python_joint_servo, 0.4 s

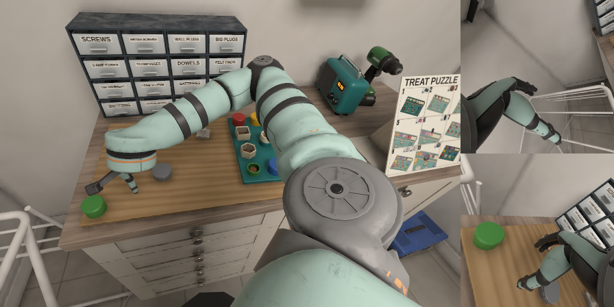R joints 79 64 -79 127 -165 98 -111, 464 -174 60, 1 2 -100, 98 -21 1, 66, tips 13 0 104, 20 78 105, 5 78 105. L joints 115 75 -68 105 125 -108 91, 481 203 369, 0 0 -100, -100 0 0, 81, tips 13 10 103, 18 -89 104, 3 -90 105. Torso joints 272. Base. Head -52 42. Camera 95 -65 491, 39 -58 -71, -78 -62 8
right.servo_j([1.373, 1.124, -1.374, 2.217, -2.871, 1.706, -1.934])
right.gripper.move(0.066)
right.move_thumb(0.013, 0.000, 0.104)
right.move_index(0.020, 0.078, 0.105)
right.move_middle(0.005, 0.078, 0.105)
left.servo_j([2.000, 1.317, -1.184, 1.835, 2.188, -1.892, 1.597])
left.gripper.move(0.081)
left.move_thumb(0.013, 0.010, 0.103)
left.move_index(0.018, -0.089, 0.104)
left.move_middle(0.003, -0.090, 0.105)
torso.move(0.272)
base.move(0.000, 0.000, 0.000)
head.move(-0.899, 0.738)

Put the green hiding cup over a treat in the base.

right.servo_j([1.637, 0.789, -1.588, 1.988, -2.778, 1.890, -1.651])
right.move_index(0.020, 0.079, 0.105)
right.move_middle(0.005, 0.079, 0.105)
left.servo_j([2.000, 1.318, -1.183, 1.837, 2.189, -1.891, 1.598])
head.move(-0.897, 0.737)
